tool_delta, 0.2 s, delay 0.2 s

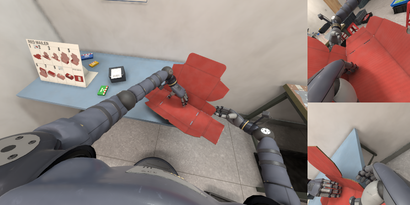R 389 548 321, -93 13 33, 36 38 85, 44, tips 15 17 125, 21 76 126, 4 77 125, -13 78 122, -27 79 110. L 164 591 428, 3 100 -1, -83 3 56, 96, tips 15 13 122, 21 -106 124, 4 -107 125, -12 -107 121, -28 -105 102. Base. Camera 1406, 0 82 58, 100 0 0

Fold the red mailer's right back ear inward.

R503496518496501500499t500500500i500499500m500500500r500499500l500499500 L500500510500501499493t500495501i500500500m498503501r500500500l499500500 B500500500
